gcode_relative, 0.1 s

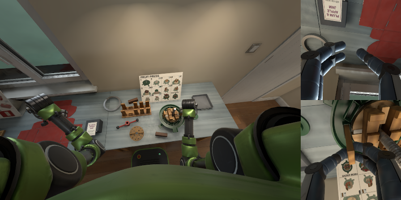R 433 -321 169, 25 12 -96, -5 99 11, 6, tips 0 -12 145, 12 11 146, -12 11 146. L 417 564 315, 18 1 -98, -7 100 0, 20, tips 0 19 146, 12 -18 147, -12 -17 146. Base. Head -6 59. Camera 100 -6 950, 51 -5 -86, -10 -99 0

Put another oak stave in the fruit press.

T1 G91 G1 X0.0 Y-0.2 Z-1.4 A0.0 B0.0 C0.0 S0.0
